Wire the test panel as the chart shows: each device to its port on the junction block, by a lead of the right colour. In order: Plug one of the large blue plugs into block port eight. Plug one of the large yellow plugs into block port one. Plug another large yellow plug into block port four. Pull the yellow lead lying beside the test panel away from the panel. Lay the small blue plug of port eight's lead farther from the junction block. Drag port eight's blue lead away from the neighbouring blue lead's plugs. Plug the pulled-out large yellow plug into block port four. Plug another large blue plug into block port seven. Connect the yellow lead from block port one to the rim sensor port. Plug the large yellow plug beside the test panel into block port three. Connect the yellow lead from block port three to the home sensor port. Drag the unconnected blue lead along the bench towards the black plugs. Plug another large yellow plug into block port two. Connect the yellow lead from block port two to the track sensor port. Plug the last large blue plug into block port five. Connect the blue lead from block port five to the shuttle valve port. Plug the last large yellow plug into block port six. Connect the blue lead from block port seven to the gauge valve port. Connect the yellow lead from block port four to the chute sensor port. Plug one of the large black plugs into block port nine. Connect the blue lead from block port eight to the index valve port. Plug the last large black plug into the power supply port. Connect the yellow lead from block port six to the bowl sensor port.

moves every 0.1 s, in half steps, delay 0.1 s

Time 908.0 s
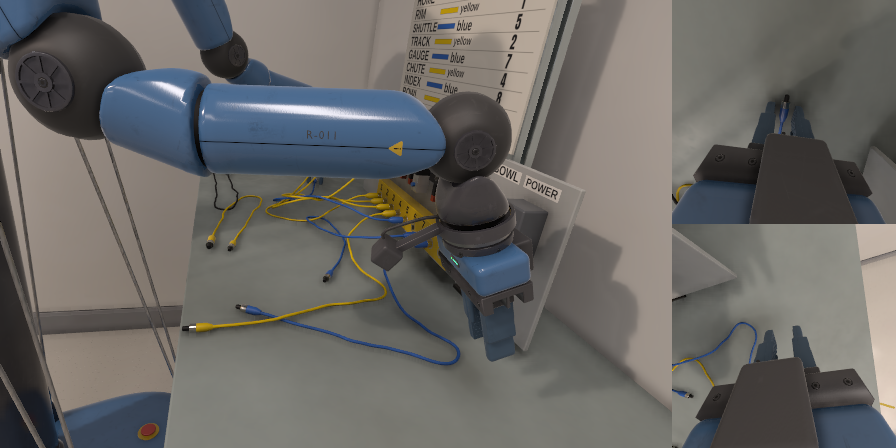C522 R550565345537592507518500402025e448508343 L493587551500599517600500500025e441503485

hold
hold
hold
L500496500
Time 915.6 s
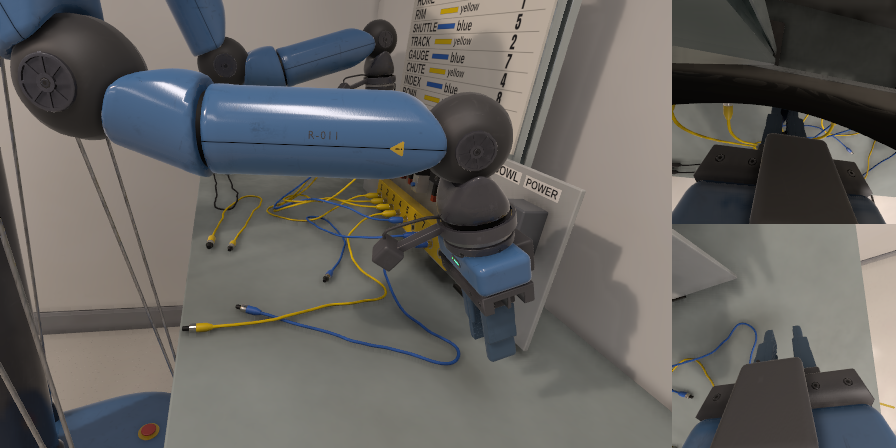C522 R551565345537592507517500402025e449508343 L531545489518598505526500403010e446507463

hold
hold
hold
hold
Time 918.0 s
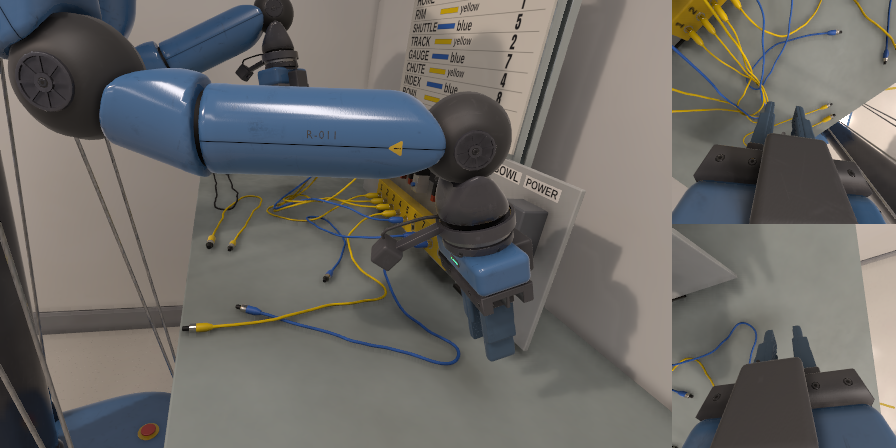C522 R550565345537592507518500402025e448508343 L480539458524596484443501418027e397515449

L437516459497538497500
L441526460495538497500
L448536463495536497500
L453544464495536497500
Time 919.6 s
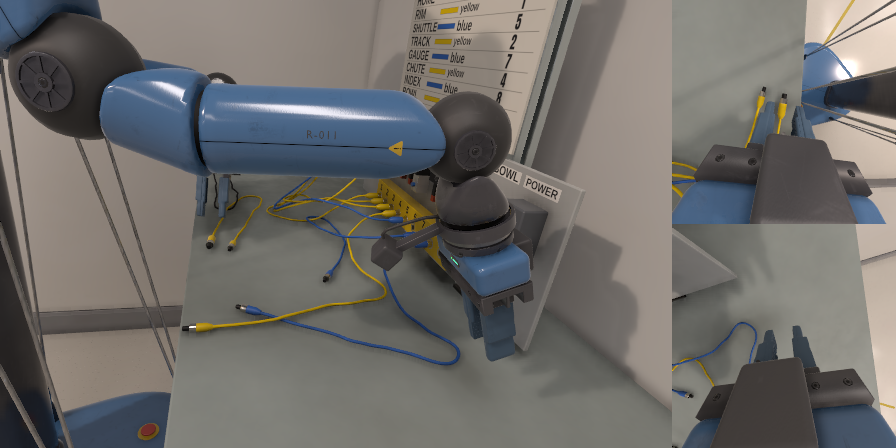C522 R550565345537592507518500402025e448508343 L449574432506591458401500487027e368506447

hold
hold
L500500500
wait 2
L500510498
L498524499
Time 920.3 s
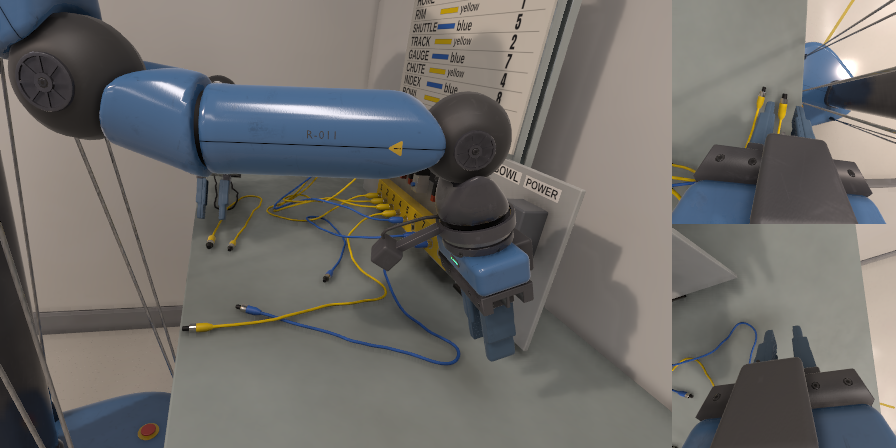C522 R550565345537592507518500402025e448508343 L449575432506591458401500487027e368506447

L498540499
L498550499
L500540500
L500522500
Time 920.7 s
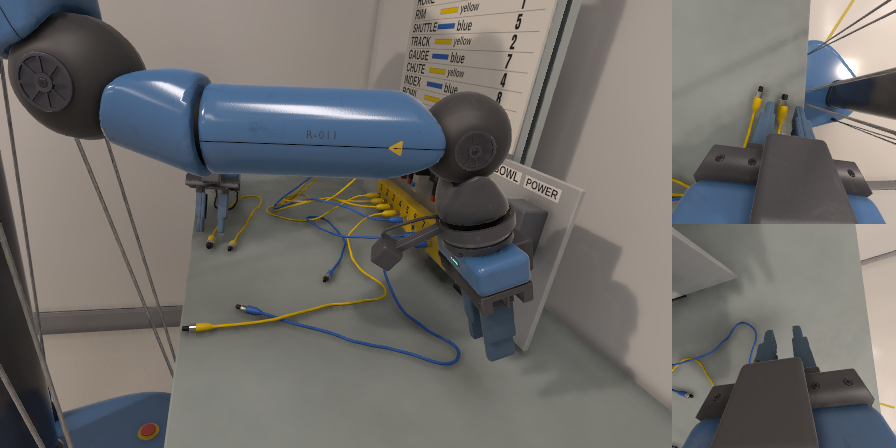C522 R550565345537592507518500402025e448508343 L449583431505591458401500487027e370507447

L500508500
hold
hold
L500500500500500500472
hold
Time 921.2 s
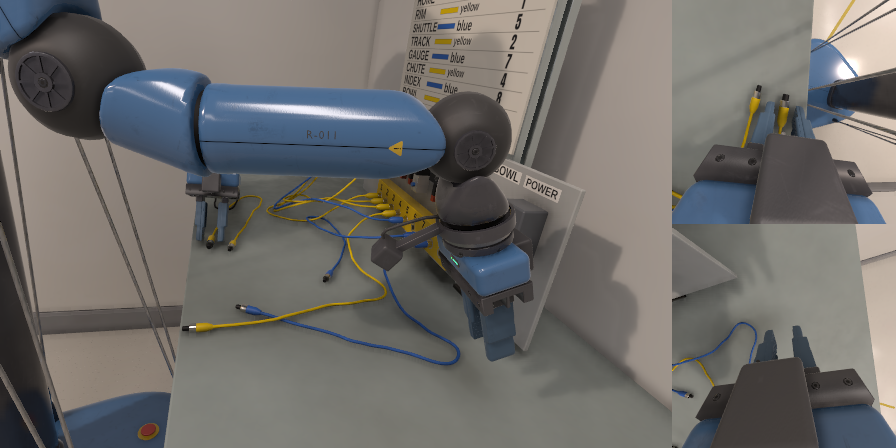C522 R550565345537592507518500402025e448508343 L449586431506591458401500487027e370507447

hold
hold
hold
hold
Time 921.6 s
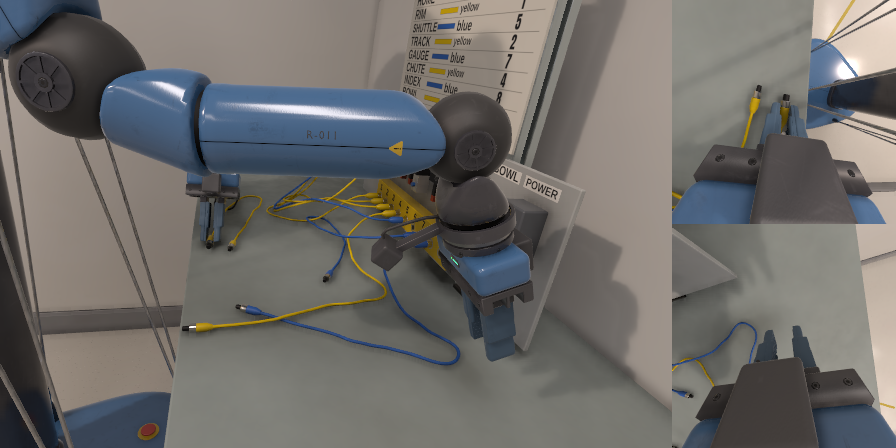C522 R550565345537592507518500402025e448508343 L449586431506591458401500487012e370507447

L500496500
L500494500
L500484500500498500500
L502466500500496500500
L512454499498490500500
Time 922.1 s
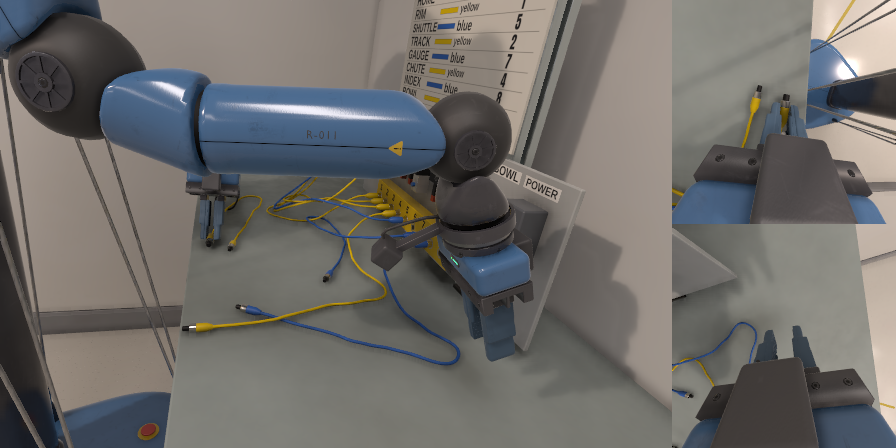C522 R550565345537592507518500402025e448508343 L449585431506591458401500487012e370507447

L524450497498482500500
L536450496500472500500
L542452494500466500500
L546458495500464500500
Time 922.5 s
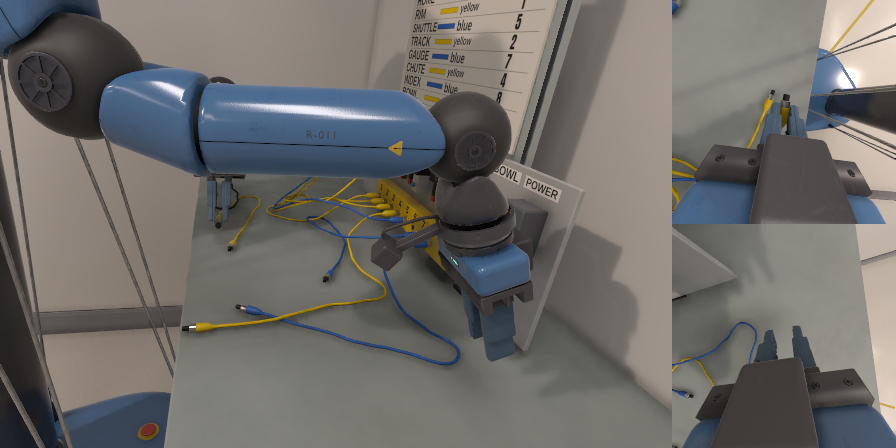C522 R550565345538592507518500402025e448508343 L455573431513591460405500470012e369507449

L549462497500464500500
L555468498498464499500
L560480501500462498500
L563488504500462500500
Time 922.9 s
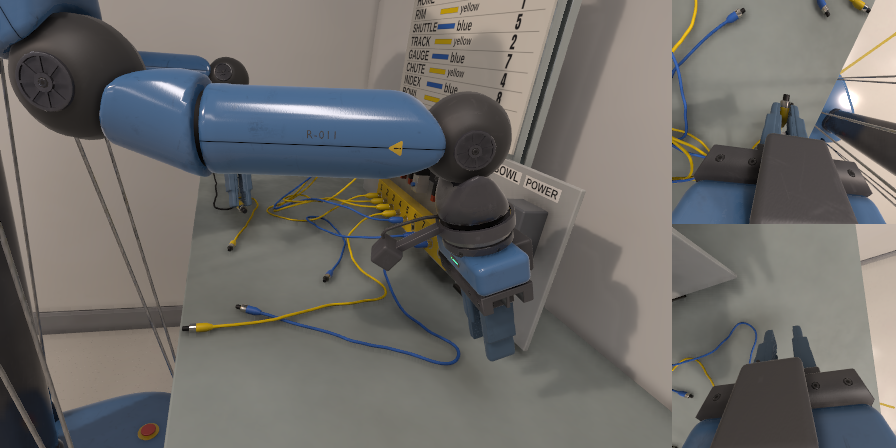C522 R550565345538592507518500402025e448508343 L465566430522590463415500448012e372508452

L563492504500464500500
L564492503500464500500
L565492505500462500500
L563492506500462498500
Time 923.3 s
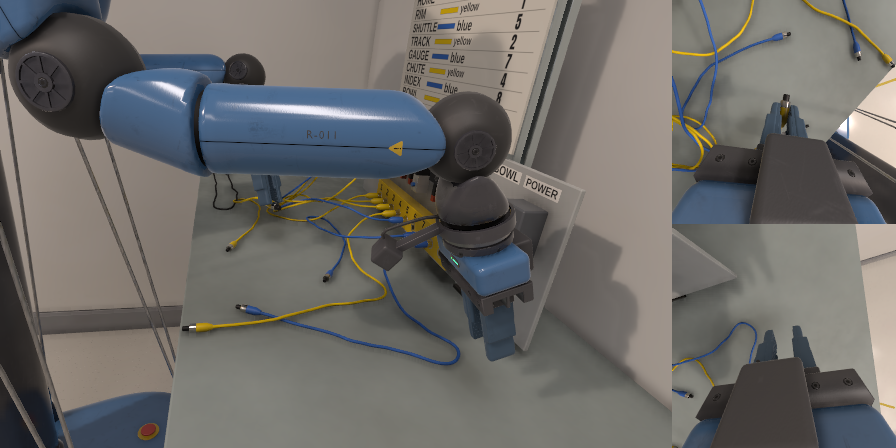C522 R550565345537592507518500402025e448508343 L479564431531590471433500426012e381511454

L563492506500462498500
L563492506500462500500
L563492506500464500500
L563496506500464500500
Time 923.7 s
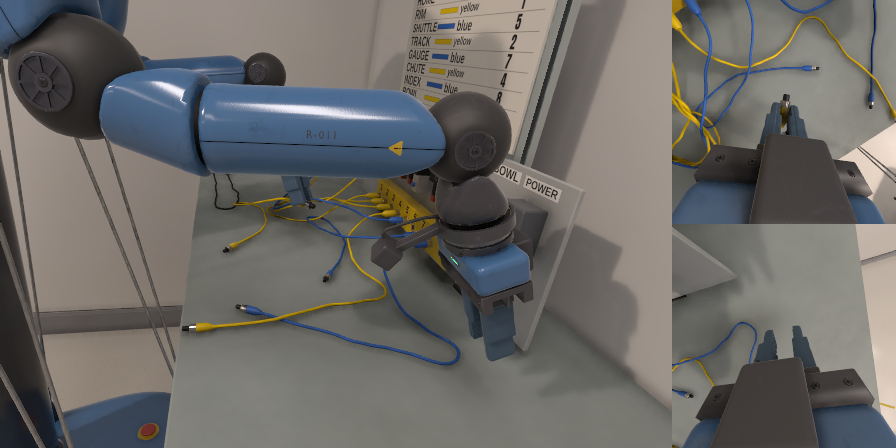C522 R550565345538592507518500402025e448508343 L493562433539590481457500410012e391514454

L565498507500462500500
L568504511500462500500
L572510516500464500500
L574514518500464500500
